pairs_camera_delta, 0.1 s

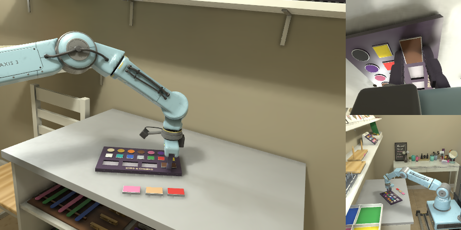R -14 155 907, -11 94 33, 6 34 -94, 29. Camera 478, 10 -94 -34

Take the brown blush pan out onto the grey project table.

position x=+6 y=-11 z=-11 rotation rx=+0.1 ry=+0.1 rz=-0.1 grip=-29
